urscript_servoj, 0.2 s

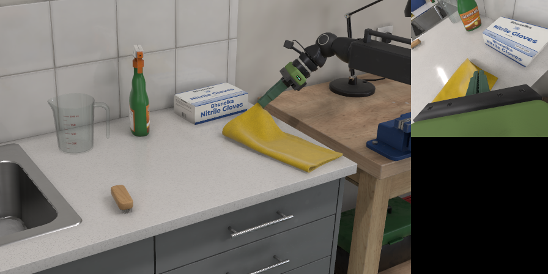R joints 31 191 40 -64 -55, 833 -298 1004, 68 26 -69, 28 -96 -9, 2. Torso joints 679. Camera 572 1633 1777, 20 -89 -42, -97 -23 2
servoj([0.5394, 0.191, 0.6982, -1.1088, -0.9524])
rq_move(250)
set_torso([0.679])

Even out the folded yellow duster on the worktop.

servoj([0.5316, 0.247, 0.5167, -1.2549, -0.8602])
rq_move(249)
